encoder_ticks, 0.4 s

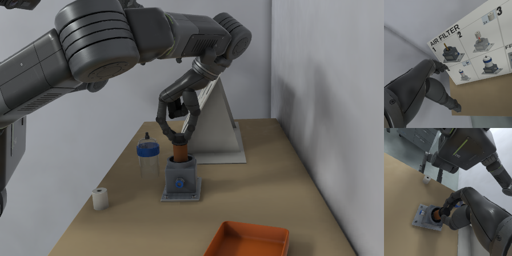R joints 130 33 -117 79 -29 100 69, 459 -174 129, 1 0 -100, -88 47 0, 18, tips 16 30 124, 24 63 125, 6 63 125, -10 40 63, -21 39 57. L joints 93 50 -31 102 67 -115 33, 504 319 238, 0 0 -100, -100 0 0, 96, tips 15 12 123, 21 -106 124, 4 -106 125, -13 -107 122, -28 -104 102. Torso joints 180. Base. Camera 309 -964 357, 21 94 -26, 97 -23 -4
3528,2425,714,2947,1714,3187,2832,18,16,30,124,24,63,125,6,63,125,-10,40,63,-21,39,57,3102,2621,1691,3212,2805,739,2420,96,15,12,123,21,-106,124,4,-106,125,-13,-107,122,-28,-104,102,180,0,0,2048

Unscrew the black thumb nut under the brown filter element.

3543,2297,699,2942,1569,3363,2361,3,17,56,114,22,51,121,5,50,119,-10,40,59,-21,40,54,3102,2622,1692,3214,2807,738,2421,96,15,12,123,21,-106,124,4,-106,125,-13,-107,122,-28,-104,102,180,0,0,2048
